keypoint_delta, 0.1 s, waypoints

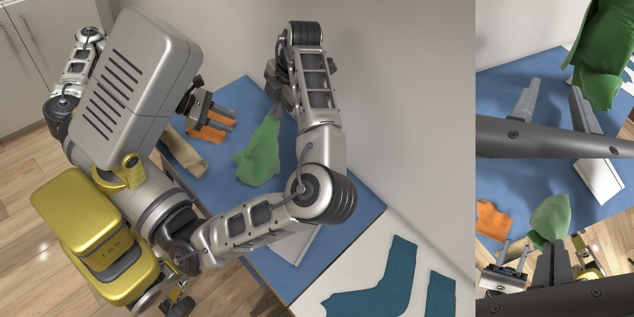R 159 587 492, 0 100 0, 45 0 -89, 2. L 60 742 573, 93 34 -13, -15 1 -99, 39. Base. Camera 1789, 9 85 52, 99 -11 0

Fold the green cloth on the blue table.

R495500499504499506495499494 L503493484509494515500494516 B500500500
